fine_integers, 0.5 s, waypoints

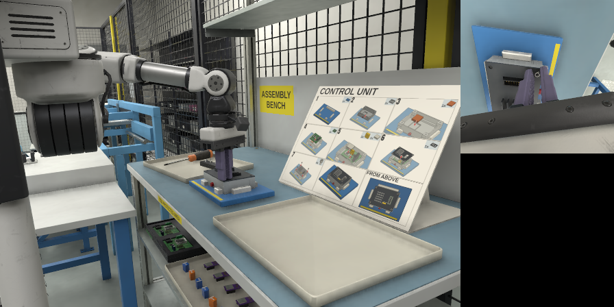R 604 31 917, 0 0 -100, -100 -9 0, 12. Base. Camera 48 -628 1145, 65 74 -20, 75 -66 -5
60435,3146,91656,23202,-21158,32,1181,0,0,0

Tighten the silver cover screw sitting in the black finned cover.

60509,3110,91573,25901,-17779,34,0,-66,19,0
